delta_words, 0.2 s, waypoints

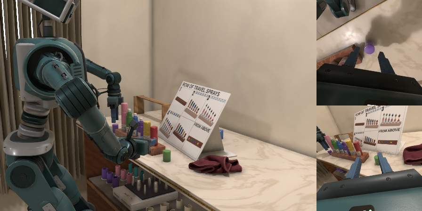R -40 387 1266, 46 8 89, 89 -1 -46, 45. L -221 426 1771, 1 100 -1, 11 1 99, 52. Base. Camera 497, 0 20 98, 100 0 0

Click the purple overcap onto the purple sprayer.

L right 1 down 29 tipaway 0
